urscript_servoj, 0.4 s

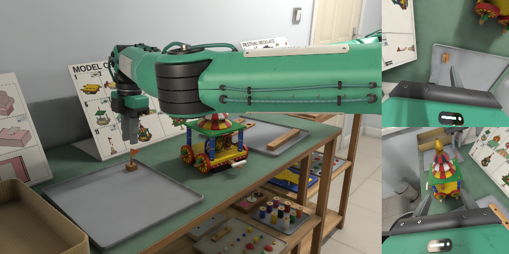R joints 76 56 -86 113 -76 31 -30, 580 -102 152, 25 80 -54, 95 -30 0, 75. L joints 85 22 -86 54 82 -90 -68, 777 211 98, 1 6 -100, -98 18 0, 25. Torso joints 614. Base. Camera 129 815 436, 56 -76 -33, -81 -59 0
servoj([1.3301, 0.9708, -1.5090, 1.9684, -1.3186, 0.5495, -0.5168]) # right
rq_move(82) # right
servoj([1.4797, 0.3831, -1.5090, 0.9506, 1.4309, -1.5630, -1.1860]) # left
rq_move(196) # left
set_torso([0.614])
set_base([0.000, 0.000, 0.0000])

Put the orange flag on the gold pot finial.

servoj([1.3273, 0.9703, -1.5099, 1.9673, -1.3189, 0.5475, -0.5195]) # right
servoj([1.4725, 0.3812, -1.5288, 0.9439, 1.4411, -1.5405, -1.1861]) # left
set_torso([0.616])
set_base([0.000, 0.000, -0.0002])
